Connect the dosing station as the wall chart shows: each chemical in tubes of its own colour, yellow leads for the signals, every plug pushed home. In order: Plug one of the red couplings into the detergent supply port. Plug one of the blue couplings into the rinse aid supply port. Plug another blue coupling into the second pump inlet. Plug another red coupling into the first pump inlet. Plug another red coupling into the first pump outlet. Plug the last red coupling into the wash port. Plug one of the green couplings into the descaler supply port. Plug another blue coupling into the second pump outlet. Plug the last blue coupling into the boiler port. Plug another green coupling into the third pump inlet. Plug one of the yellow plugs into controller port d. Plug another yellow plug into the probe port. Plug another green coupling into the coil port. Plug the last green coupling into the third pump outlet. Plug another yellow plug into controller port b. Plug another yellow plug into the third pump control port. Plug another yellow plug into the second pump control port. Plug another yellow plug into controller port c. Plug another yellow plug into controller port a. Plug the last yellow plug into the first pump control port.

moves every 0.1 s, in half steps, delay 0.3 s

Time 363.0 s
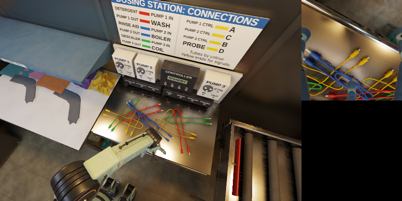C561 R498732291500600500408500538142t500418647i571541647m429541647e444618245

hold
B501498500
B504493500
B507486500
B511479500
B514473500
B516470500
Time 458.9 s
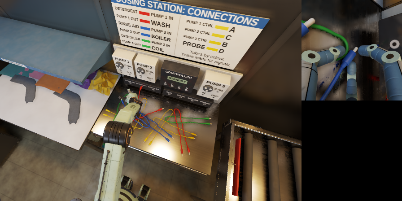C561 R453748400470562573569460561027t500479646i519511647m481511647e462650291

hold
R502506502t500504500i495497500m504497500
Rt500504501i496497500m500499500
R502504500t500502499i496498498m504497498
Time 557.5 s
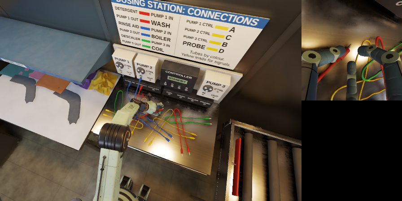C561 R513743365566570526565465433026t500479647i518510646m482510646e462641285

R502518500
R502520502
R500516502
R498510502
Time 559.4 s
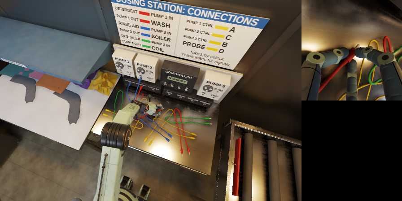C561 R513749366565571526565465433014t500486646i512507645m486509647e462644287

R502500500i497499499
R503490494502502500500
R505480488502506500500
R508478479504514500500t500503498i501501500m503493497
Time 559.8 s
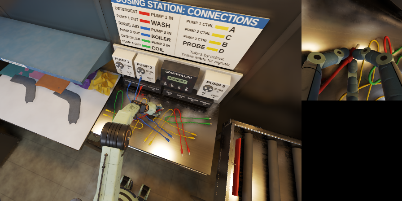C561 R512749366565571526565465433010t500486646i509505644m487509646e462644287

R513480471504522502500i502501501
R518482457502530502500t500504498
R523486446502534502500t500504499m502496499
R523488438500534502500
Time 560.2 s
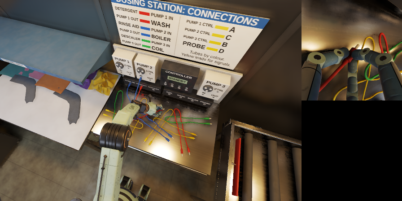C561 R514746363567571524562466429009t500486646i507505643m487509646e462642285

R524490434498534502500t500504498
R522494432498534502500i499499499m505494497
R522498432498534500500t500505498i498499499
R522500432496534500500t500505498i498498499m507493496
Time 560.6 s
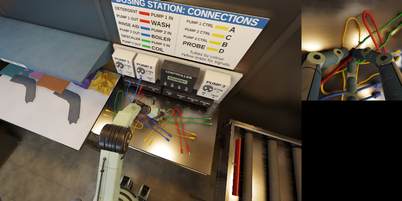C561 R518743351569572509544468416012t500485647i509505644m486508647e463639283

R522502434496534500500i497498499
R523504438496536500500t500506497m507493496
R525504440496536500500t500505498i499500500m506494497
R523506448498532500500t500504498i501501500m505495497
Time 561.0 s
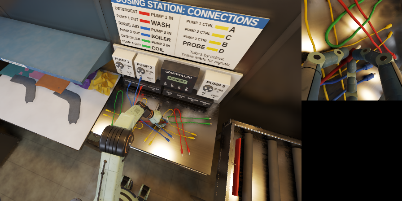C561 R523742336569572490521467408010t500486646i508505644m486508647e466637280

R520508456498532500500
R515506467498528500500
R512506477500522500500t500503499i502501501m503496498
R507506485498514500500i502501501
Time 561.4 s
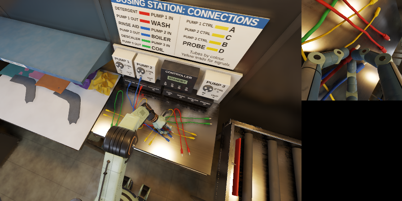C561 R528743322564572472497466406010t500486646i507504644m486508647e470637280

R505506488498510500500
hold
R502502498
hold
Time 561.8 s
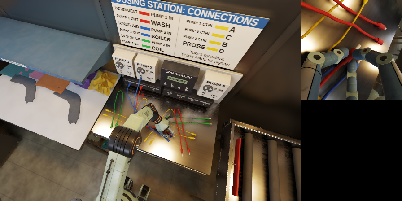C561 R530744316558571461482465408011t500485647i509505644m486508647e473640281

R500500500
Rt500503498m502497498
R498502500498500496500t500501500m501499500
R498504500499500494500t500499500m499500500
